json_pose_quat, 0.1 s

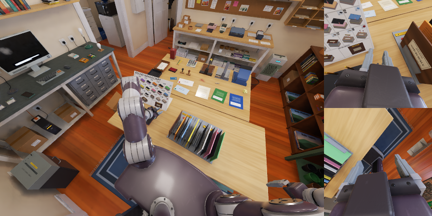R 255 -418 307, 1 -1 -100, -56 -83 0, 94. L 439 345 155, 83 -17 -53, -31 -93 -20, 30. Base. Head 33 54. Camera 3 41 916, 50 32 -81, 54 -84 0
{"right": {"position": [0.255, -0.418, 0.307], "rotation": [0.004, 0.956, -0.292, 0.005], "gripper": 0.094}, "left": {"position": [0.439, 0.345, 0.155], "rotation": [0.008, -0.853, 0.188, -0.487], "gripper": 0.030}, "base": [0.000, 0.000, 0.000], "head": [0.573, 0.937]}

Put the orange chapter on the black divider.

{"right": {"position": [0.256, -0.418, 0.306], "rotation": [0.002, 0.956, -0.292, 0.005]}, "left": {"position": [0.445, 0.301, 0.159], "rotation": [-0.005, -0.916, 0.088, -0.391]}}
